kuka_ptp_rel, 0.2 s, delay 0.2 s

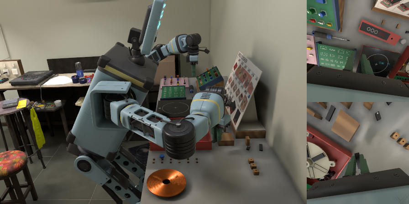R joints 116 48 -82 117 88 -89 20, 474 -188 81, 8 9 -99, 74 -67 -1, 13. L joints 128 75 -73 117 103 -110 45, 409 383 196, 0 0 -100, -1 -100 0, 21. Torso joints 359. Base. Camera 323 -1150 673, -11 91 -39, 99 9 -7

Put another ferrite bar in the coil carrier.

R: PTP_REL {A1 -0.02, A2 -2.12, A3 0.09, A4 5.39, A5 0.85, A6 1.13, A7 -3.88}
R: GRIP(0.0)
L: PTP_REL {A1 0.13, A2 -0.05, A3 0.08, A4 -0.04, A5 0.08, A6 -0.13, A7 0.04}
SET_torso({t1 -0.9})
